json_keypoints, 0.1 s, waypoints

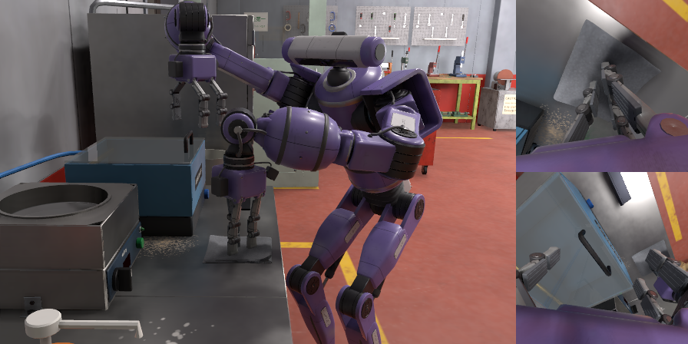R 623 -87 241, 0 0 -100, 0 100 0, 128. L 696 155 23, 0 0 -100, 4 100 0, 12. Camera 1349 853 425, -69 -68 -25, -70 71 1
{"right": {"points": [622.6, -86.6, 361.2, 622.7, -160.5, 241.2, 622.7, -12.6, 241.2]}, "left": {"points": [696.1, 155.4, 142.8, 696.8, 171.2, 22.7, 695.4, 139.4, 22.8]}}

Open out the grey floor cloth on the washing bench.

{"right": {"points": [623.1, -83.6, 360.7, 623.1, -157.7, 240.7, 623.2, -9.7, 240.6]}, "left": {"points": [696.3, 155.7, 146.3, 697.3, 171.5, 26.3, 695.5, 139.7, 26.3]}}
